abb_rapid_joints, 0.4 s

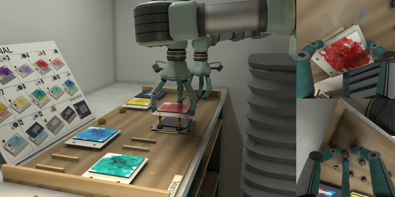R joints 71 70 -83 112 -130 98 102, 414 -388 24, 0 0 -100, -1 100 0, 31, tips 0 -23 146, 20 12 146, -21 12 146. L joints 85 13 -94 104 -129 105 -32, 427 -11 66, 0 0 -100, 0 -100 0, 115, tips 0 64 148, 58 -32 147, -58 -33 147. Torso joints 331. Base. Camera 201 937 325, 31 -92 -23, -95 -32 0
T_ROB_R: MoveAbsJ [70.9,69.8,-83.4,111.5,-130.5,98.1,101.7], vmax, fine, tool0;
T_ROB_R: g_MoveTo 30.9;
T_ROB_R: Set_thumb [0.0,-22.7,146.3];
T_ROB_R: Set_index [20.1,11.6,146.5];
T_ROB_R: Set_middle [-21.1,12.1,146.5];
T_ROB_L: MoveAbsJ [85.3,12.7,-93.5,104.3,-128.9,105.0,-31.5], vmax, fine, tool0;
T_ROB_L: g_MoveTo 115.0;
T_ROB_L: Set_thumb [0.0,63.8,147.7];
T_ROB_L: Set_index [57.6,-32.5,147.0];
T_ROB_L: Set_middle [-57.9,-32.9,147.0];
Set_torso [330.5];
Set_base [0.0,0.0,0.0];

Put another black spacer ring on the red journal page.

T_ROB_R: MoveAbsJ [70.8,69.8,-83.5,111.5,-130.5,98.1,101.6], vmax, fine, tool0;
T_ROB_R: g_MoveTo 0.4;
T_ROB_R: Set_thumb [0.0,-11.9,144.3];
T_ROB_R: Set_index [8.1,4.7,143.4];
T_ROB_R: Set_middle [-9.1,5.0,143.5];
T_ROB_L: MoveAbsJ [85.1,12.7,-93.7,104.0,-129.1,104.8,-31.6], vmax, fine, tool0;
T_ROB_L: g_MoveTo 100.1;
T_ROB_L: Set_thumb [0.0,60.8,147.7];
T_ROB_L: Set_index [39.7,-27.8,148.1];
T_ROB_L: Set_middle [-40.0,-28.5,148.0];
Set_base [0.2,0.0,0.0];
